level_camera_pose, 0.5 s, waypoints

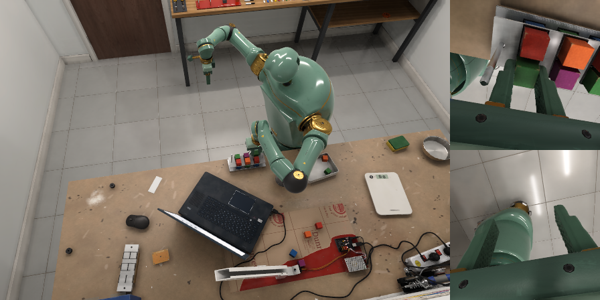R -98 1124 1184, 0 100 0, -17 0 99, 68. L 158 1205 732, 0 100 1, -99 0 -16, 24. Base. Camera 2036, 0 85 53, 100 0 0
R476781546500600500483500599068 L540801433500600501401500484024 B500500500

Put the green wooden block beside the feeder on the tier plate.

L539803432500600501401500484014
